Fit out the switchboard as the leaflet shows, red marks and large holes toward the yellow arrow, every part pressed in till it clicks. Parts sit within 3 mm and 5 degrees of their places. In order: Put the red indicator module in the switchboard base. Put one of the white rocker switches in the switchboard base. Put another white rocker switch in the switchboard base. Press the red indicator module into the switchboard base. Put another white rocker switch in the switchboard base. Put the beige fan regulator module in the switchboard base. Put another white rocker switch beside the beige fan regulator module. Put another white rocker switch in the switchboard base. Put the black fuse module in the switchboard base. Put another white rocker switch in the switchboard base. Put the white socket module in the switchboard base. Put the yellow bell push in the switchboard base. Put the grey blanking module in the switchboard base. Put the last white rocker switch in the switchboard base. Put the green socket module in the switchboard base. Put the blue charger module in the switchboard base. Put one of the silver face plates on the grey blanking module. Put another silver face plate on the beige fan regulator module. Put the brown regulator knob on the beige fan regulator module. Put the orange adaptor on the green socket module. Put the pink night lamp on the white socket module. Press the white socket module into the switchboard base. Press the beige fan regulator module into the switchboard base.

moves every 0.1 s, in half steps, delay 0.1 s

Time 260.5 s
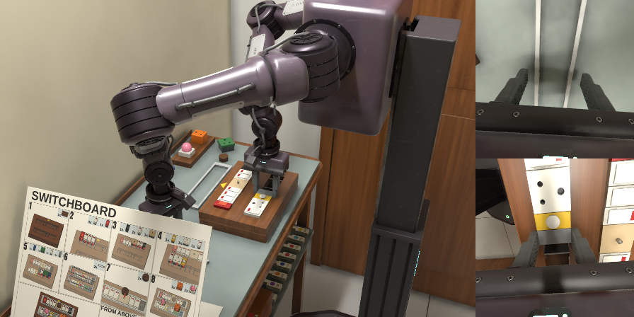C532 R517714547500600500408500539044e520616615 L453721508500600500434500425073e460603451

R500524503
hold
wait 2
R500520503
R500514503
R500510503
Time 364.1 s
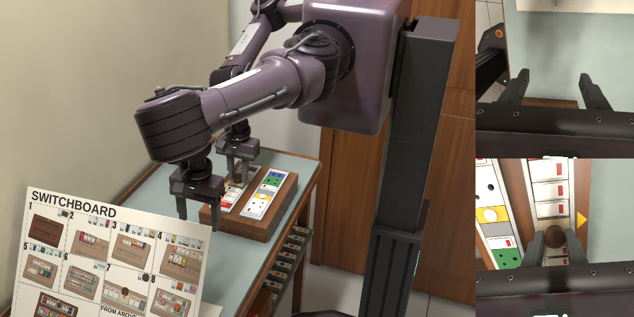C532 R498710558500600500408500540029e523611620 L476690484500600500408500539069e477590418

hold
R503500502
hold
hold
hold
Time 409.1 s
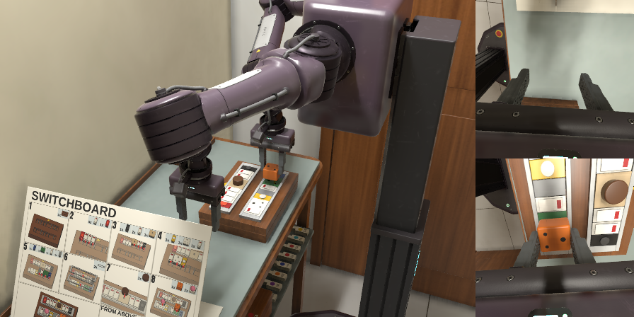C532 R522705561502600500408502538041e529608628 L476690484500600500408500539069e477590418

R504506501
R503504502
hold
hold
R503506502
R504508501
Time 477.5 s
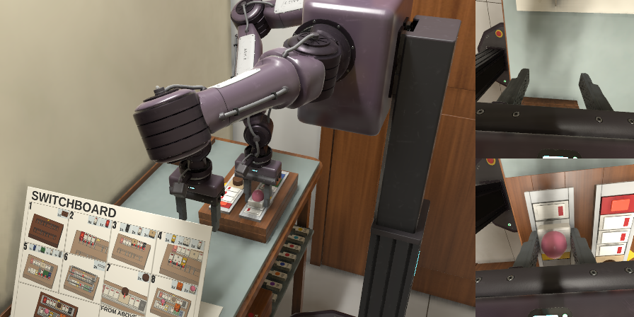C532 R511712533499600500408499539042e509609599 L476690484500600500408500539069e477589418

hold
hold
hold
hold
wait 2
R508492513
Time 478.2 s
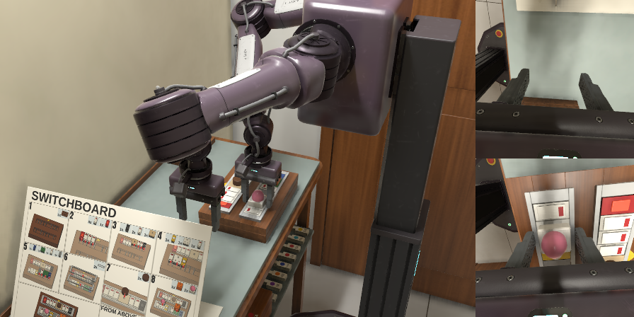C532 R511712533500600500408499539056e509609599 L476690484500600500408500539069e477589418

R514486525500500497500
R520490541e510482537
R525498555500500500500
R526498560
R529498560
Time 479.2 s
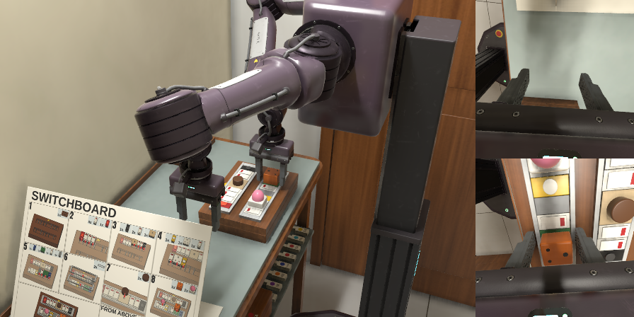C532 R521710557500600500408500539052e521603621 L476690484500600500408500539069e477590418

R509504521
R508504513
hold
R503500500500500500497
hold
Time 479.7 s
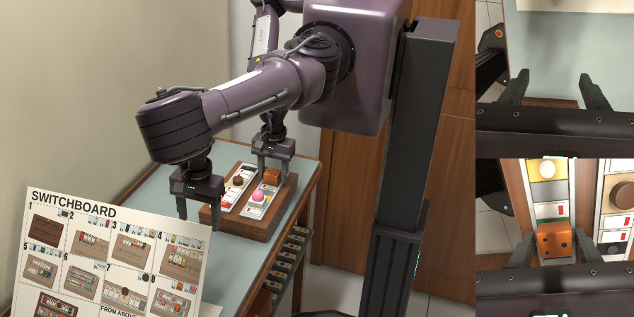C532 R522711560500600500408500539055e522602623 L476690484500600500408500539069e477590417

hold
hold
R503498502
hold
hold
hold
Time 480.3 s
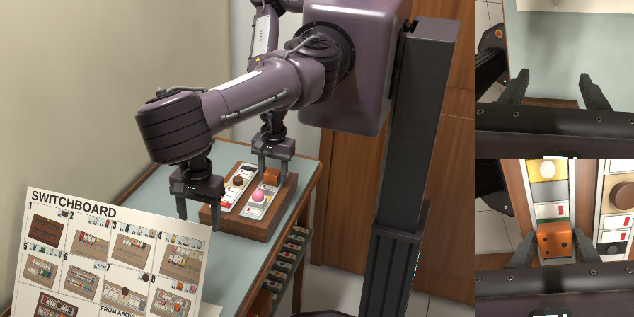C532 R522711560501600500408500539052e523602623 L476690484500600500408500539069e477590418

R502502501500500500497
R500506503500500500509
hold
hold
R502498501500500500497
hold
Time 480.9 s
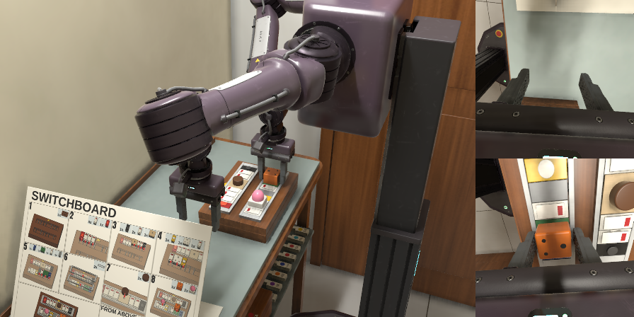C532 R522712560501600500408501539051e523603623 L476690484500600500408500539069e477590417

hold
hold
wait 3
R504500501
hold
hold
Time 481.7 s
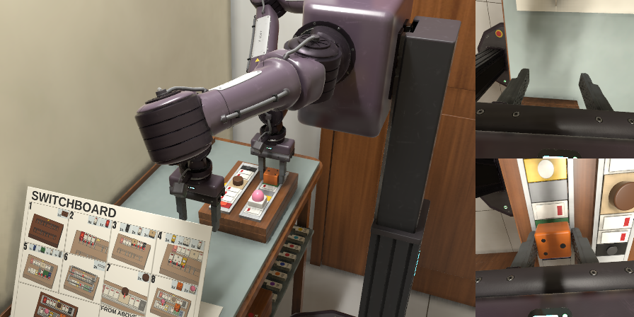C532 R522712560501600500408501539046e523603623 L476690484500600500408500539069e477590417

hold
R502498501500500500497
R502498501500500500496
R502500501499500502509
hold
R502500501502500501497
hold
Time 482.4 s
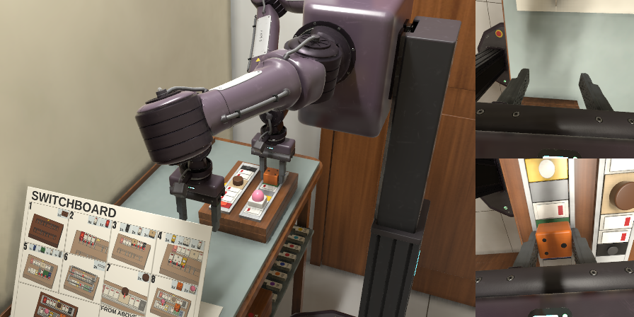C532 R522712560500600500408500539045e523603623 L476690484500600500408500539069e477590417

R503500500500500500497
hold
R502498501500500500497
hold
hold
R502500501500500500509
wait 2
R502498501
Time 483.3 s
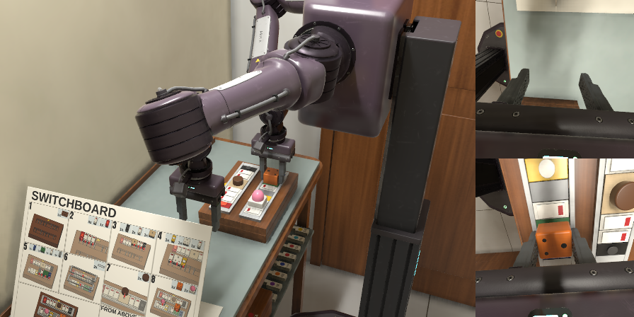C532 R522712560501600501408500539042e522603623 L476690484500600500408500539069e477590417

hold
hold
R502500501
R503502500499502502515
R503502500499502502514
R504500501500500500500
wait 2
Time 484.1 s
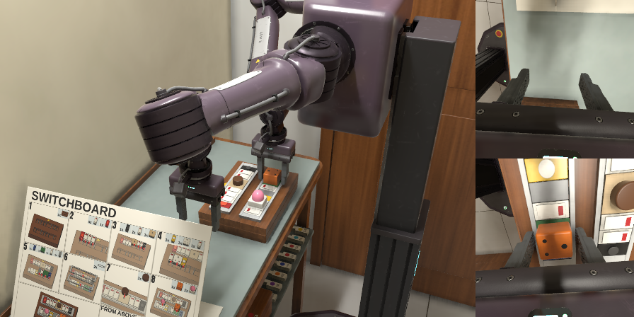C532 R522712560500600500408500539056e523603623 L476690484500600500408500539069e477590418

hold
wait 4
R497494493
R494488481
R489490467
R484494457
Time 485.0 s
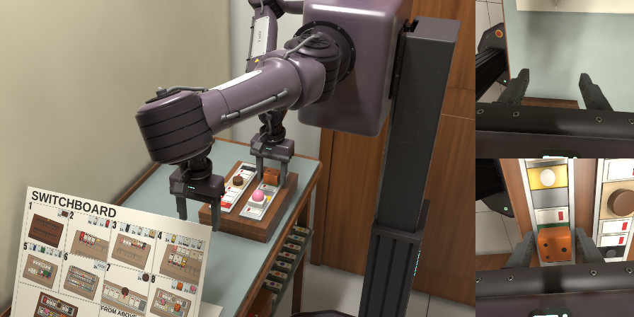C532 R520710556500600500408500539056e520603620 L476690484500600500408500539069e477590417

R481496447
R479498443e467508447
R479498440
R477498442
R482500453
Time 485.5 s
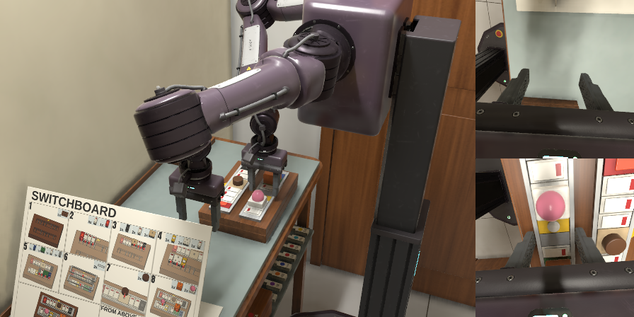C532 R514710541500600501408500539056e512607606 L476690484500600500408500539069e477590418

R489504467500500500503
R490504476
R492504480
R497502488
R501500496500500500495
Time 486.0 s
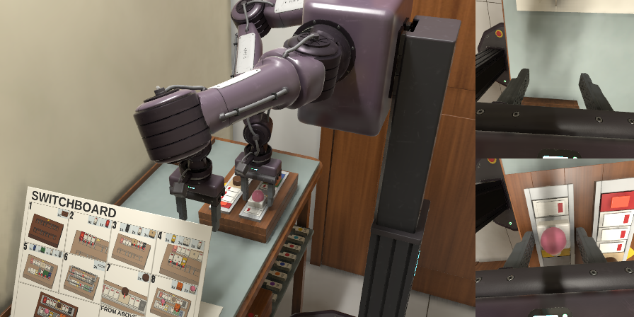C532 R511711534501600501408500539059e509609599 L476690484500600500408500539069e477590418

hold
hold
R503500502499500502505
hold
hold
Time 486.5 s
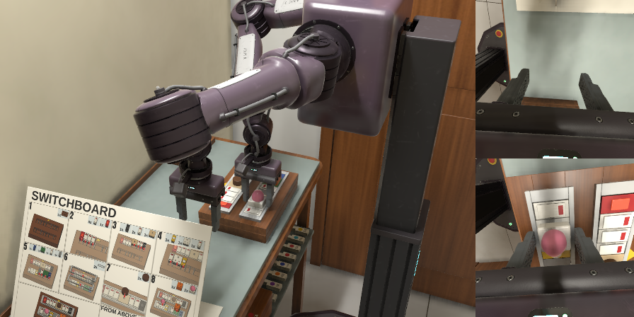C532 R511711534500600500408500540054e509609599 L476690484500600500408500539069e477590418

hold
R502500501500500500493
R502502501500500500489
hold
R503502500
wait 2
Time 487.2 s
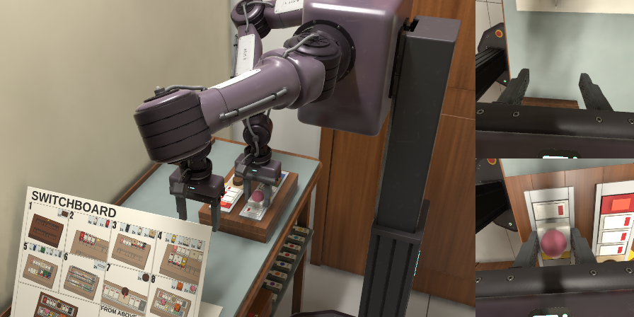C532 R511712534500600500408500540043e509609599 L476690484500600500408500539069e477590418

R502500501
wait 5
R502500501
R500502500
hold
R502502501
hold
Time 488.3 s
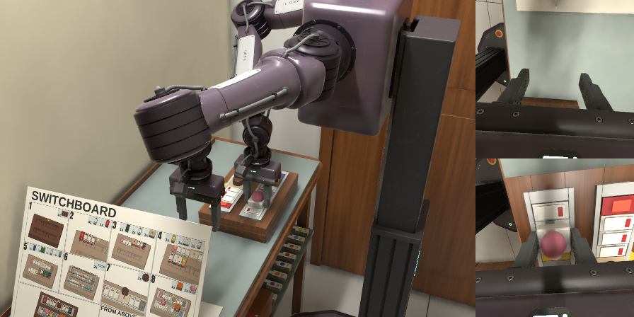C532 R511712534500600500408500540043e509610599 L476690484500600500408500539069e477590418

hold
R502504501
hold
R502506501
R502508501
R502512501
R502514501
R502518501
R502520501
R503524502
R503528502
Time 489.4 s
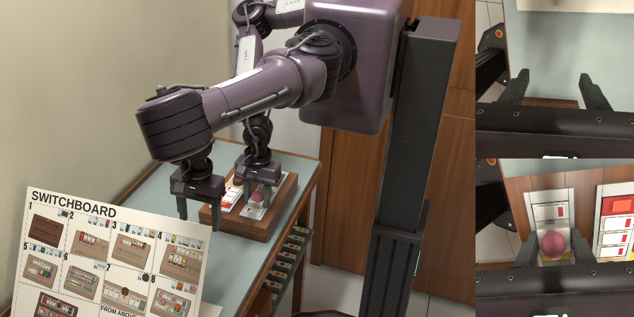C532 R511712533500600500408500540043e510610599 L477690484500600500408500539069e477590418

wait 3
R502522501
R502518501e497504493
R503512500
R503508500
R503502500
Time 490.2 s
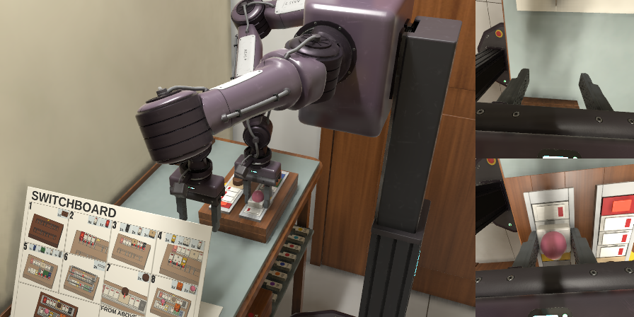C532 R511712533500600500408500540043e509609599 L476690484500600500408500539069e477590418

R503498500
R503496500
hold
hold
hold
R502500501500500500497
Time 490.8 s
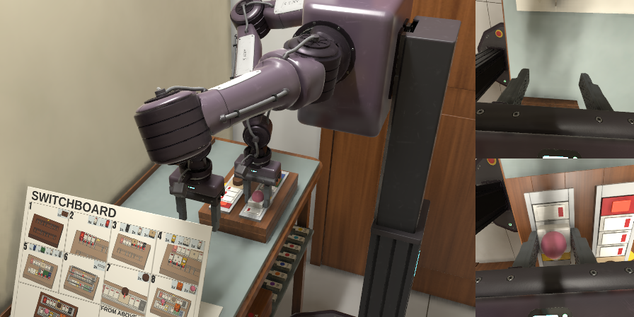C532 R511712533500600500408500540043e509609599 L476690484500600500408500539069e477590418

hold
hold
R502500501500500500509
R502500501500500500497
R502500501500500500496
R502500501500500500509
R502500501500500500509
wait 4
R502498501
hold
hold
hold
R503500502500500500515
R503500502500500500514
hold
hold
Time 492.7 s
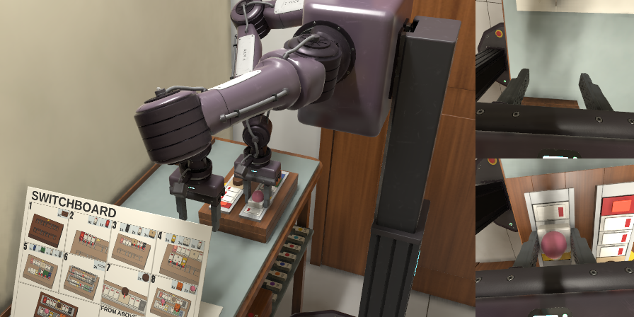C532 R511712533501600500408501540042e509609599 L476690484500600500408500539069e477590418

hold
hold
R503500500
hold
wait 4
R502476501
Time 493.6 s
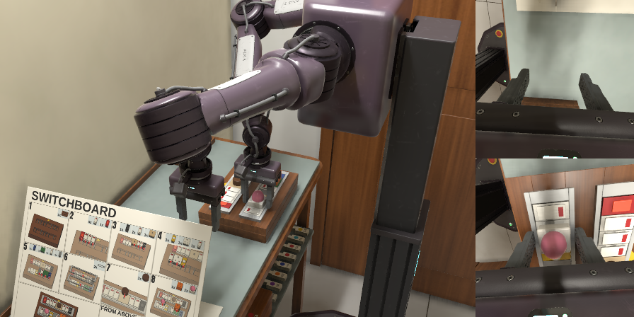C532 R511712533501600500408501540056e509609599 L476690484500600500408500539069e477590418

R503452502
R504446505
R503450507500500500497
R495460514500500500496
R490472525500500500509
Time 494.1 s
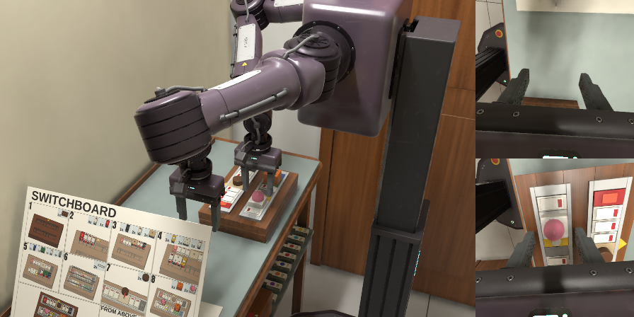C532 R511700534501600500408501540056e509602602 L476690484500600500408500539069e477590418

R484484536e511476533
R479494544500500500497
R477504545
R477510545500500500497
R476514544
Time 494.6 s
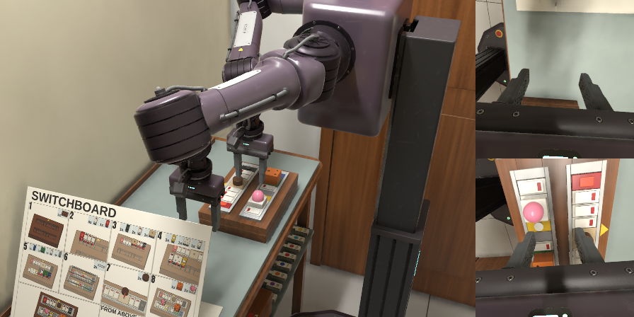C532 R505699545501600500408501540055e513598612 L476690484500600500408500539069e477590418

R477514543
R479516544499500502497
R481520540499500502497
R486530530e507506507
R492536519502500501497
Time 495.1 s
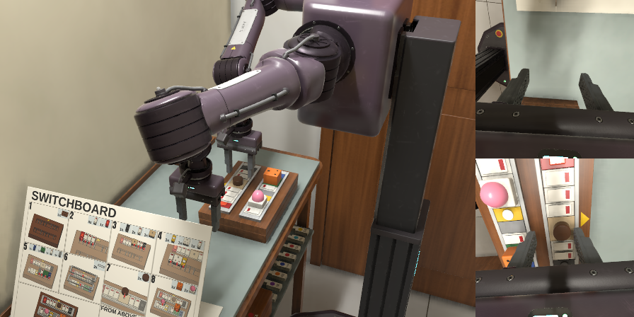C532 R498704556501600500408501540046e517599618 L476690484500600500408500539069e477590418

R497524510
hold
hold
R503498500500500500497
hold
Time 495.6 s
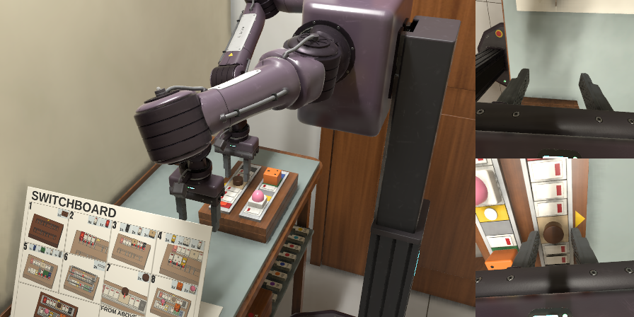C532 R498708558500600501408500539042e517600617 L476690484500600500408500539069e477590418

R502500501500500500497
hold
R503498502500500500497
hold
hold
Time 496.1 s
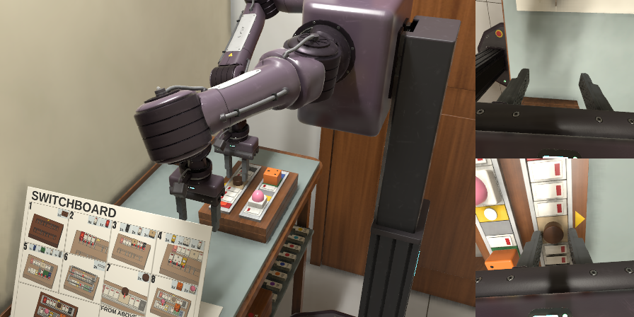C532 R497708558501600501408501539036e517600617 L476690484500600500408500539069e477590418

R503500500
R503504500499500502497
R504510498499500502509
R506514499500500500500
R506516499
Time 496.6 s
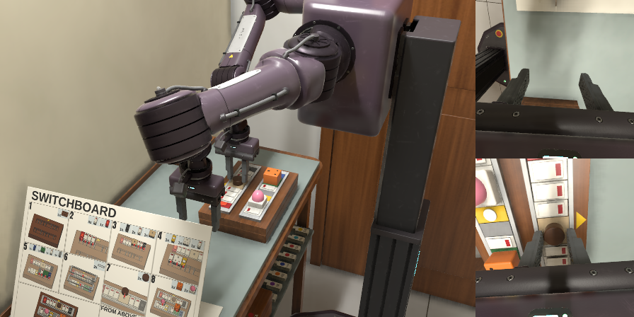C532 R498710558500600500408500539033e517602617 L476690484500600500408500539069e477590418

R503512500
R502506501500500500497
hold
hold
R503498500500500500496
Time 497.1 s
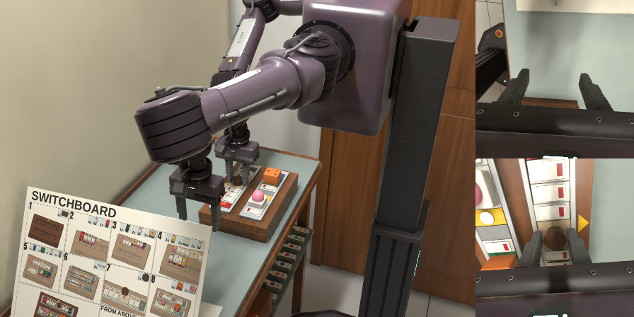C532 R498712557501600500408501539035e517603617 L476690484500600500408500539069e477590418

R502498501500500500509
hold
hold
hold
R504500501499500502497
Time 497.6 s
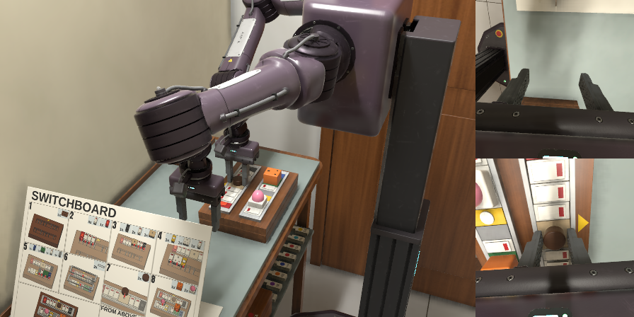C532 R498712557501600500408501539034e517603616 L476690484500600500408500539069e477590418

hold
R503498500500500500500
R502498501500500500496
R502498501500500500509
hold
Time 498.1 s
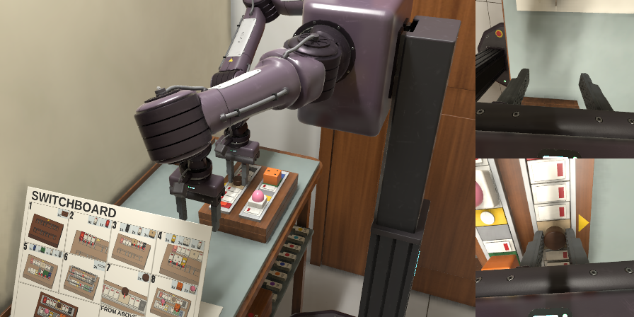C532 R498712557501600500408501539030e517603617 L476690484500600500408500539069e477590418

R502500501
R500500503
hold
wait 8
R503500500500500500506
hold
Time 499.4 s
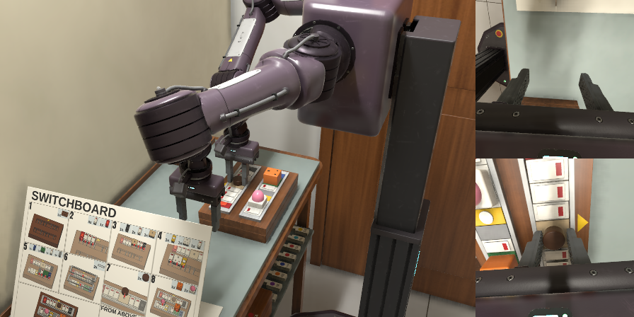C532 R498712558501600500408501539033e517603617 L476690484500600500408500539069e477590418

hold
hold
R502500501500500500497
hold
hold
R504498501500500500509
